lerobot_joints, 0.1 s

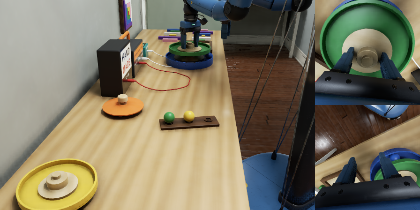R joints -33 11 93 0 -104 -2, 434 13 132, 1 -1 -100, -57 82 -1, 56. L joints -4 10 86 0 -97 1, 498 189 90, 1 0 -100, 4 100 0, 64. Torso joints 797. Base. Camera -702 1091 495, 77 -45 -44, -51 -86 -1
{"right_j1.pos": -32.9, "right_j2.pos": 11.3, "right_j3.pos": 92.9, "right_j4.pos": -0.4, "right_j5.pos": -104.2, "right_j6.pos": -2.2, "right_grip.pos": 60, "left_j1.pos": -3.6, "left_j2.pos": 10.4, "left_j3.pos": 86.4, "left_j4.pos": 0.0, "left_j5.pos": -96.7, "left_j6.pos": 1.3, "left_grip.pos": 68, "t1.pos": 796.8, "forward.pos": 0.0, "left.pos": 0.0, "turn_left.pos": 0.0}

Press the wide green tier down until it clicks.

{"right_j1.pos": -32.8, "right_j2.pos": 11.5, "right_j3.pos": 92.8, "right_j4.pos": -0.4, "right_j5.pos": -104.4, "right_j6.pos": -2.3, "right_grip.pos": 60, "left_j1.pos": -3.7, "left_j2.pos": 10.4, "left_j3.pos": 86.4, "left_j4.pos": -0.1, "left_j5.pos": -97.1, "left_j6.pos": 1.4, "left_grip.pos": 68, "t1.pos": 795.8, "forward.pos": 0.0, "left.pos": 0.0, "turn_left.pos": 0.0}
